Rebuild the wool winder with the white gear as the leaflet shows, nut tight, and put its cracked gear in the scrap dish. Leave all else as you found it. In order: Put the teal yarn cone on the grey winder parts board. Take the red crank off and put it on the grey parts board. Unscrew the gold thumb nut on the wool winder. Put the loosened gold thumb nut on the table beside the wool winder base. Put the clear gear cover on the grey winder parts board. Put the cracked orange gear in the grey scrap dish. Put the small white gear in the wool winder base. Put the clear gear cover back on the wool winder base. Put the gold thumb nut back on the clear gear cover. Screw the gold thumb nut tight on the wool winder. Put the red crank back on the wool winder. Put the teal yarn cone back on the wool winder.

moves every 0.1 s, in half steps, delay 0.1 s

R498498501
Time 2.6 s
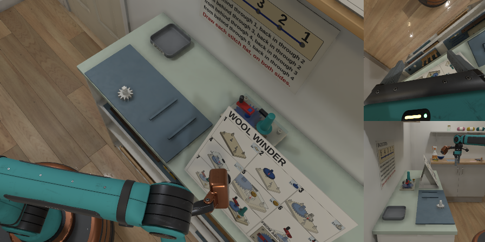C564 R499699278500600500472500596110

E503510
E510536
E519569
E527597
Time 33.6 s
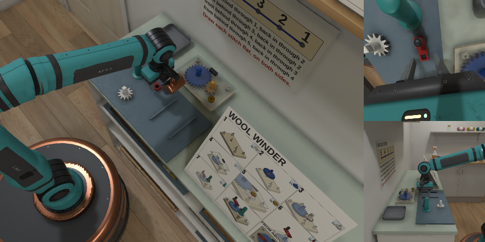C564 R487741410495600505575500566045

R618466456494594501500
R635476452494606499500
R639476451494610498500
R639476450492610498500
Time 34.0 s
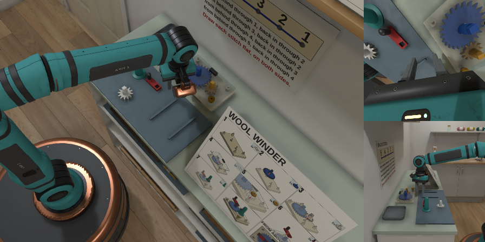C564 R510734402498600504599502511040

R633480452492608500500
R605498460494586499500
R573514474495560497500
R535514485499530498500
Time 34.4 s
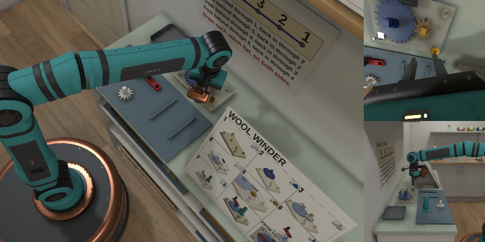C564 R532732394499600501588501452040

R513508495499512498500
hold
hold
hold
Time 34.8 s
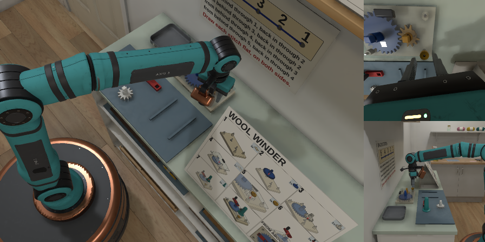C564 R536734393500600500583500444040

R500510500
R500522500500498500500
R500530500
R500530500
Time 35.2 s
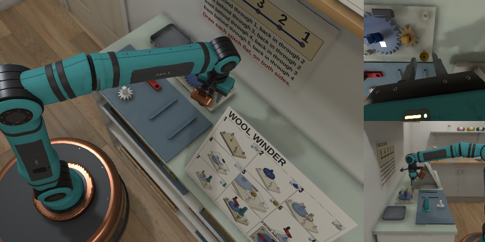C564 R536736393500600500583500444040

R497518499
R497508499
hold
R499498498500500500470
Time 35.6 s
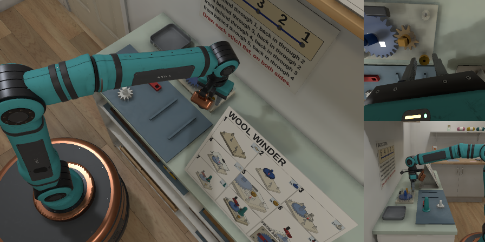C564 R536740393500600500583500445040

hold
hold
hold
hold
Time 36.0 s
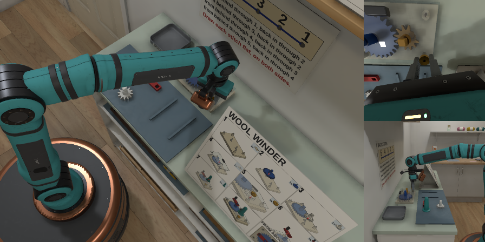C564 R536740393500600500583500445024

hold
R499498498500486500500
R499498498500470500500
R499498498500446500500
R500498500500426500500
R500498500502400499500
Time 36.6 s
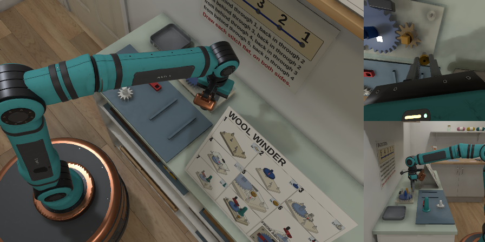C564 R536740393500600500594500465023

R500498500502382499500
R500498500502370498500
R500498500500368498500
R500498500501368498500
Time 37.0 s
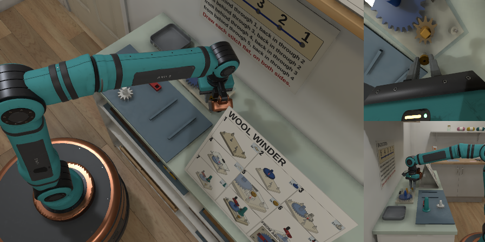C564 R536740394499600500593501537023

R500498500501368498500
R500498500501366498500
R500498500502366499500
R500498500502366499500
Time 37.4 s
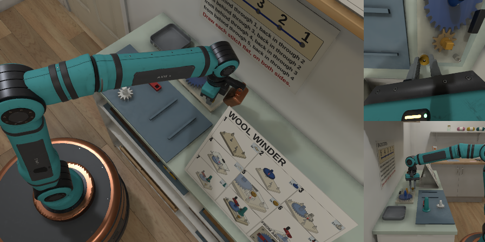C564 R535740393500600500535501594023

R500498500502368499500
R500498500502368500500
R500498500502368498500
R500498500503366499500
